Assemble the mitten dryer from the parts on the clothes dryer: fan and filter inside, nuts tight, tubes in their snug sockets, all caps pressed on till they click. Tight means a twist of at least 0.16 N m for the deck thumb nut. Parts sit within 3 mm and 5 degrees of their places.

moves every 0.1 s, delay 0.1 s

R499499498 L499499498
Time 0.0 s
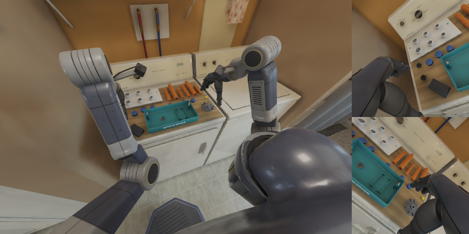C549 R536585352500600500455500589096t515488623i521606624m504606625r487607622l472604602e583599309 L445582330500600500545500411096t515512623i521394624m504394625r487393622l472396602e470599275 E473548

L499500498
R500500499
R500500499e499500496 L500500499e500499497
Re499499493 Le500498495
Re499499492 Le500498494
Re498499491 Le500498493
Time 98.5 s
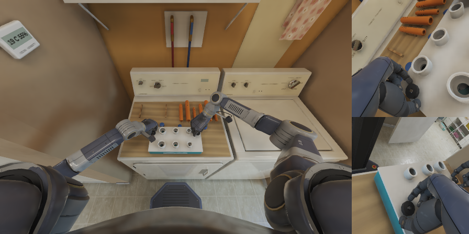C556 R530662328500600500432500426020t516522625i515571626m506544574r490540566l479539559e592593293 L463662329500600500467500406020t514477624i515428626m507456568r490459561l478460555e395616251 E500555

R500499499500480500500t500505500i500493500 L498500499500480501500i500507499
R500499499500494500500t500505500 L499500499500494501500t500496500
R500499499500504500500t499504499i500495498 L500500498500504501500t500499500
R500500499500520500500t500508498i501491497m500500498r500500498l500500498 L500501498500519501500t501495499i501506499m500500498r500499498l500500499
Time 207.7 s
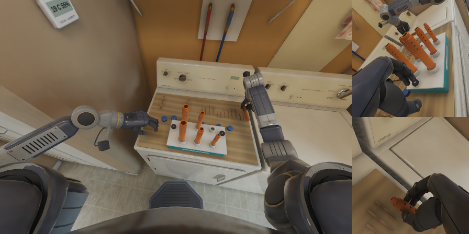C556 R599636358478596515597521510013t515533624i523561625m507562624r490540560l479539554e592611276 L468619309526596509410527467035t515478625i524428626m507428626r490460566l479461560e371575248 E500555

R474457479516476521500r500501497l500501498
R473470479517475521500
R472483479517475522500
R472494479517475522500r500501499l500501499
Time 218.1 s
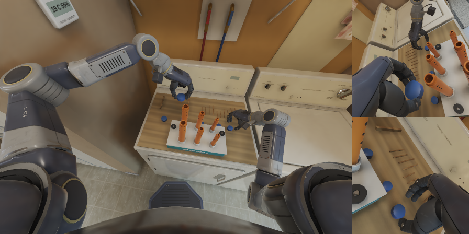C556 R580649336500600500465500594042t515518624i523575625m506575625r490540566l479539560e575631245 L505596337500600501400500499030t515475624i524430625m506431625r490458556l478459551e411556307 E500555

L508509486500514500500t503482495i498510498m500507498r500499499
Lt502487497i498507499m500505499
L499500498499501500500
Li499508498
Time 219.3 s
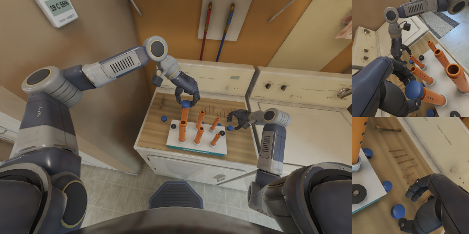C556 R580649335500600500465500594042t515518624i523575625m506575625r490540566l479539560e575631245 L508600333500600500401500517030t515475624i523429625m507431625r490457556l478459551e413560308 E500555

L499505499
L499505498
L499505498
L499505499
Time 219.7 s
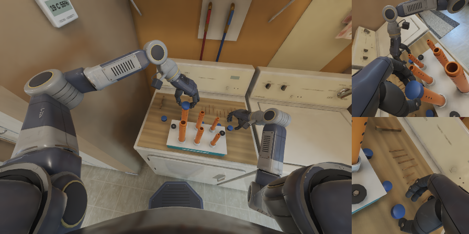C556 R580649335500600500465500594042t515518624i523575625m506575625r490540566l479539560e575631245 L508602332500600500401500517030t515475624i523429625m507431625r490457556l478459551e413561308 E500555

L499505499
L499505499
L499505499t501485496i499509498m500506498
L499505499t501482496i499511498m500507498
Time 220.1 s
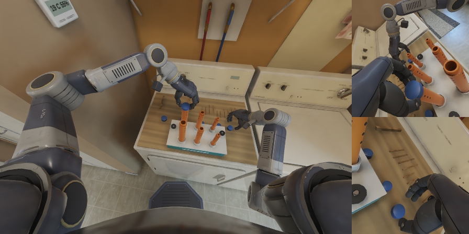C556 R580648336500600500465500594042t515518624i523575625m506575625r490540566l479539560e575631246 L508604333501600500401501517030t515475624i523430625m507431625r490457556l478459551e413562308 E500555

Lt502479494i499512497m500509497
Lt502478494
hold
R500500500 Lt502484496i499508498m500506498
R500502500 L499501498t500495499i500502500m500502500
R499505500e499498497 L499499498t500501500i500499500m500499500e500495500
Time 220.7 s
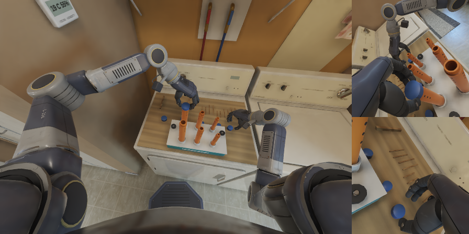C556 R580649336500600500465500594042t515518624i523575625m506575625r490540566l479539560e575631246 L508604333501600500401501517030t515475624i524430625m507431625r490457556l478459551e413562308 E500555

R499512499500501499500 L499499499t500502500i500498500m500498500e500494500
R499518499 L499496500t500503500i500497500m500497500e501497501
R499518499 L499487504t500504500i500496500m500495500r500500501
R500514499 L500480512t500505500i500496500m500495500r500501502l501502503
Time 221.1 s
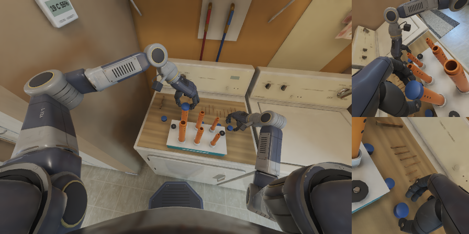C556 R580655336500600500466501594042t515518624i523575625m506575625r490540566l479539560e572632244 L508602333500600500401500517036t515479624i524427625m507428625r490457556l478459551e413560308 E500555

R500508499 L501487528r500502506l501502505
Rt500505500i500495500m500496500 L501501539t500501500i500501500m499500500r500501504l500501504e522502509
R500501499t500508500i500492500m500492500 L501522536i500501500r500503504l500500502e520511507
R500501499t500506500i500497500m500498500l500500499 L501539527r500502504l500500502e515518504
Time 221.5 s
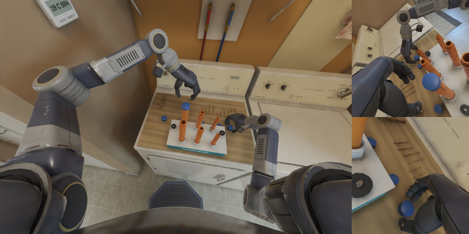C556 R580659336500600500466500594037t515521624i523573625m506573625r490540566l479539560e571633243 L508601347500600500401501517043t515482624i524424625m506424625r490459561l478460556e421562311 E500555

Rt500502500i500497500m500498500l501500500 L500547513e510524502
Rt500503500i500495500m500496500 L499548503l500500502e504525499
L498549498r500499501l500500502e501525497
R499498499t500499500i500500499m500496500 L498549498r500499501
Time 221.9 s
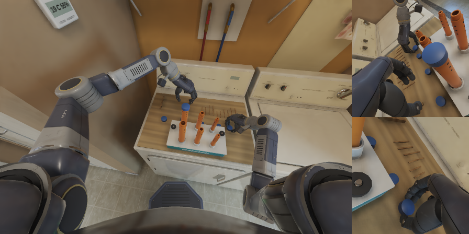C556 R580659336500600500466500594028t515525624i524568626m506568625r490540566l479539560e570633243 L509622352500600500401500517042t515482624i524425625m506425625r490461564l478461558e423572311 E500555

R499493499t501509498i499496499m500498499r500500499l500500499 L499549499r500499501l501500501
R499485499t502518495i499492498m500495498r500500497l500500497 L500547499
R499471499t501517496 L500539499e507519496
R497458499500499500500i499490498m499494498r500500497l501500497 L500529499e507512498
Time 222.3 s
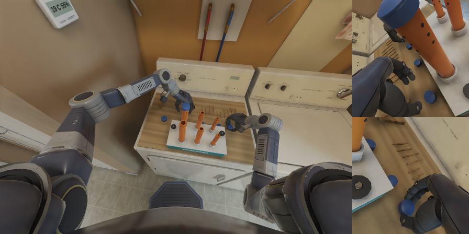C556 R580655336500600500466500594025t515527624i524567625m507566625r490540564l479539558e573632244 L508643352500600500401500517042t515482624i524425625m506425625r490460566l479461559e426583309 E500555

R489450497500498500500m499493498r500500497 L499516498
R478446496500497500500t501516496m500493497l501501498 L499506498
R462445494500495500500t502516496r500501497l500500498e525485524
R449446493500493500500t502518495i498489497l500500498
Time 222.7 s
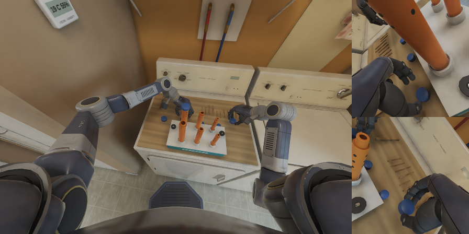C556 R573632335501600500462500593024t515527624i524567626m506565625r490540561l479540555e583626252 L508649352500600500401500517042t515482624i524425625m506425625r490460566l479461559e427585309 E500555

R443447492499492501500t502519494i498488496m500493497r500501497l500500498
R441451492499491501500l500501498
R441463492500491500500m500493498r500501498
R443475492500492500500t503520494l500501499
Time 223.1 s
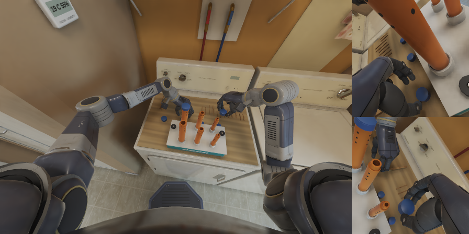C556 R548610332501600500451501587024t515527624i524567625m506565624r490541557l478540552e589616271 L509649352500600500401500517042t515482624i524425625m506425625r490460566l479461559e427585309 E500555

R450487492500493501500t503521494r500501499l500501499e492487529
R461496494500494501500t502514496i499490497m500495498r500501499e492493518
R477500496t502515496l500501499
R491500497t502513497r499501499
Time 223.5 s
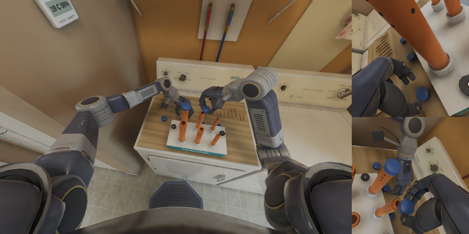C556 R529606329501600500443501582024t515527624i524567625m506565625r490542556l478541551e586612280 L509649352500600500401500517042t515482624i524425625m506425625r490460566l479461559e427585309 E500555

R498500498i498491498
hold
hold
R499499499500499500500
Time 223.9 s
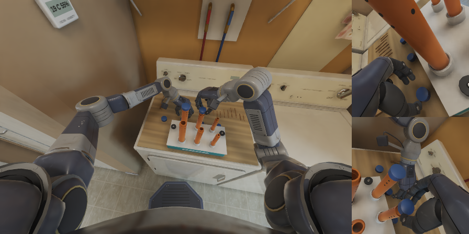C556 R528606329500600500443500582024t515527624i524567626m506565624r489543555l478542551e585613280 L509649352500600500401500517042t515482624i524425625m506425625r490460566l479461559e427585309 E500555

Rm500496499
hold
R500500499
R501502499t501513497m500496499
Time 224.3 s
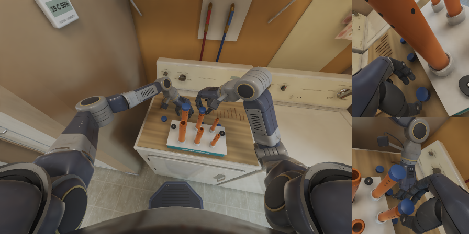C556 R528606329500600500442500581024t515527624i524567626m506565625r489543555l478542551e585613280 L509649352500600500401500517042t515482624i524425625m506425625r490460566l479461559e427585309 E500555

R501504499
R501504498t501512497
R500504498
R499505499
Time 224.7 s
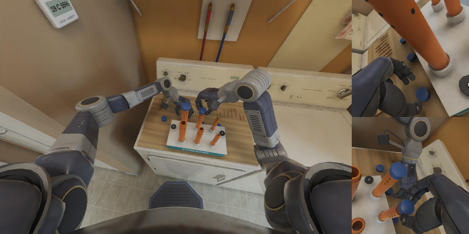C556 R528608329500600500442501581024t515527624i524567626m506566625r489543555l478542551e585614278 L509649352500600500401500517042t515482624i524425625m506425625r490460566l479461559e427585309 E500555

R499505499
R500505499i498492498m500497499
R500505499
R500505499
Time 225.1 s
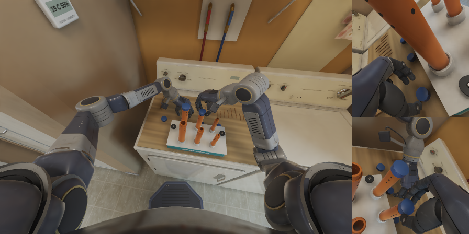C556 R528610329500600500442500581024t515527624i524567626m506566625r489543555l478542551e585616276 L509649352500600500401500517042t515482624i524425625m506425625r490460566l479461559e427585309 E500555

R499505499
R499505498
R499505498t502513497i499491498m500496499
R500504499500500500500t502515496i499489497m500495498
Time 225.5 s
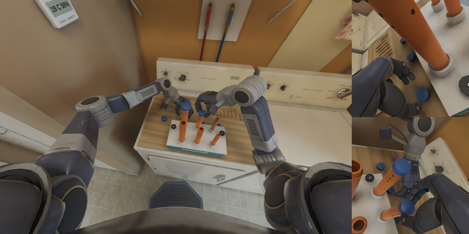C556 R528612329500600500442500582024t515527624i523567626m506566625r489543555l478542551e584617275 L509649352500600500401500517042t515482624i524425625m506425625r490460566l479461559e427585309 E500555

R500504499t502518495i499488497m500494498
Rt502519494
Rm500494498
Rt502514497i498491498m500496499 L499500499
R499501498t500504499i499497499m500499499 L499502499
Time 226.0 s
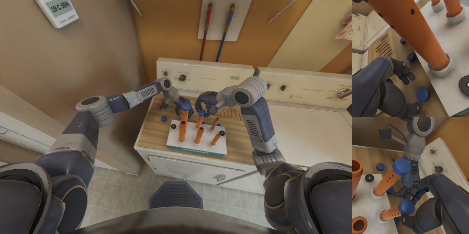C556 R528612329500600501442499582023t515528624i524567626m506565624r489543555l478542551e584618275 L509649352500600500401500517042t515482624i524425625m506425625r490460566l479461559e427585309 E500555

R499499498t500499500i500501500m500501500 L499506499
R500499499t500498500i500502500m500502500 L500513499
R501496499t500497500i500503500m500503500 L500518499
R505487500500498500500t500496500i500505500m500505500 L500517499
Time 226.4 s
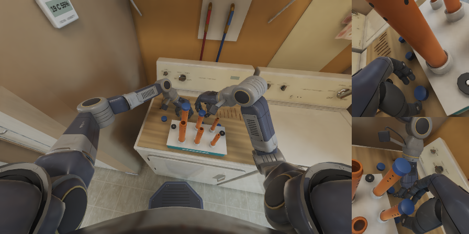C556 R529611329500600500442500582028t515525624i524569626m506567624r489543555l478542551e584617275 L508654352500600500401500517042t515482624i524425625m506425625r490460566l479461559e428588308 E500555

R513480503500494500500t500495500i500505500m500505501r500499502l500499501 L500514498
R528487508500487500500i500503500m500504501r500498506l501498505 L500508498
R542501512500482500500t500499500i499499500m500501501r500499504l501497505 L499503499t500495500i500504500m500504500
R551521515500479500500t500501500r500499506l501499505 Lt500492500i500508500m500508500
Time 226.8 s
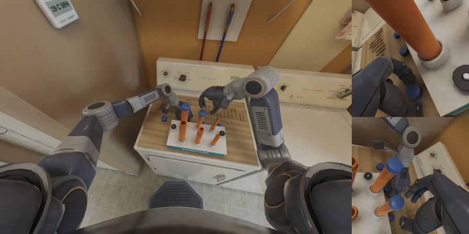C556 R538606332500600500431500573038t515520624i524574626m506573625r490541559l478540554e590613275 L509659352500600500401500517042t515482624i524425625m506425625r490460566l479461559e430591307 E500555

R553538515500477500500r500499505l500500503 L500500499t501494500i499503500m500502500
R548547514500479500500r500499505l500500503e507505481 Lt500498500i500502500m500502500
R537549511501483499500r500500502e504504486 Lt500497500i500504500m500504500
R522549506501490499500r500500501 Lt500497500m500504500
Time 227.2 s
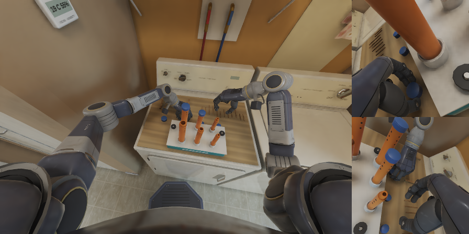C556 R559624339500600499412500548036t515521624i523572626m506572626r490540565l478539558e592616267 L508659352500600500401500517030t515475624i524430625m506430625r490460566l479461559e429591307 E500555

R509548502501496499500l501500501 L498498498t500496500i500505500m500504500
R501544499 L498493498t501493498i499503499m500502499
R499537498 L499485499t502485496i499506498m500505498r500500497l500500498e498490504
R499523499 L499471499t502478493i498510497m500508496e495482506
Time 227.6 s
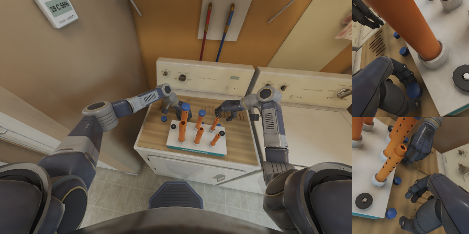C556 R564644340500600500409500542036t515521624i523572626m506572626r490540566l479539559e587622261 L508657352500600500401500517026t515474624i524432625m506434625r490460566l479461559e428589308 E500555

R499511499500500500500 L499458499t501483495i499509497m500507497r500500497l501500497
R499504499 L499450499t501488497i499508498m500505498r500500497
L499446499r500500497l501499498
L500445499t501486496r500500497l500500498e497471507
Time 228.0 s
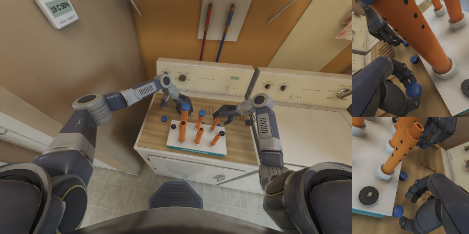C556 R564650340500600500409500542036t515521624i523572626m506572626r490540566l479539559e586623260 L508639352500600500401500517024t515472624i524432625m506434624r490460561l479460556e424579310 E500555

L499446499r500500497l500500498e499469507
L499445498t501487496l500500498e498470504
L500445498r500499498l500499498
L500447498500500501500t501488497l500499498
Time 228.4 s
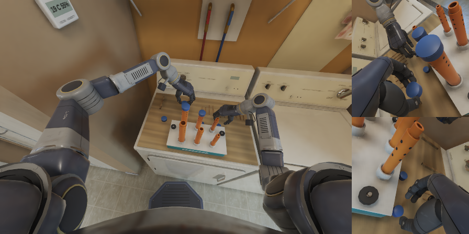C556 R564649340500600500409500542036t515521624i523572626m506572626r490540566l479539559e586623260 L508614352500600500401500517024t515472624i524432625m506434624r491460558l479460553e423566312 E500555

L500451496500502501500t501485496i498509498m500506498r499499499
L504462486500507500500t501487497i499508498m500505498r499499499l500499499e507481502
L508474474499512500500e506486501
L513487460499519500500t501486496r500499499e509497502
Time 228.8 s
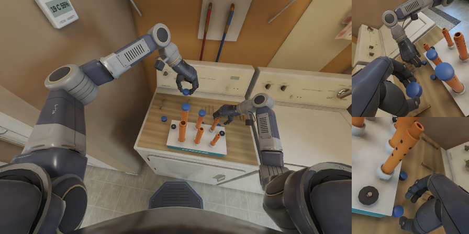C556 R564649340500600500409500542036t515521624i523572626m506572626r490540566l479539559e587622260 L510595348500600500403500524024t515472624i524432625m506434624r490459557l478459551e425557312 E500555

L517497449500525500500t501487497r500499499e512503503
L518504444500528500500r500498499e516507504
L518509444500528500500e519508504
L518521447500527500500m500505499e521515503
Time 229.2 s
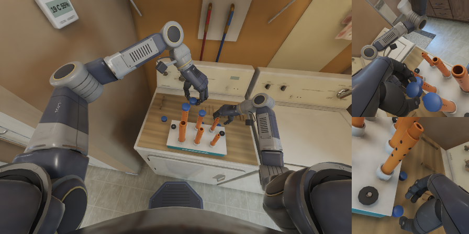C556 R564650340500600500409500542036t515521624i523572626m506572626r490540566l479539559e586623260 L517595326500600501419499558024t515472624i524432625m506434624r490457556l478458551e431560314 E500555

L515528453499524500500e522518503
L510523466499517500500e515513501
L505515480500509500500t502485496i498509498m500506498
L501507490500504499500t502486496i498508498
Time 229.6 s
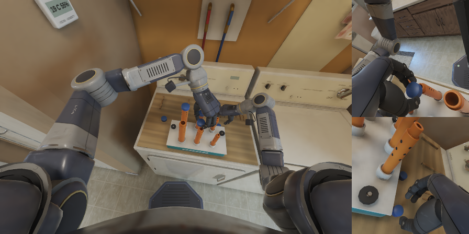C556 R563650340500600500409500542036t515521624i523572626m506572626r490540566l479539559e586623260 L523606309499600500440499580024t515472624i524432625m506434625r490457556l478458551e437566314 E500555

L499502496t502487497m500505498
hold
hold
hold
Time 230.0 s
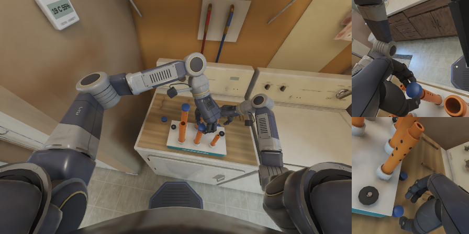C556 R564650340500600500409500542036t515521624i523572626m506572626r490540566l479539559e586623260 L524607307500600500442500582024t515473624i523432625m506434625r490457556l478458551e438567314 E500555

L499501500
L499504500
L499505500499500501500
L499505499
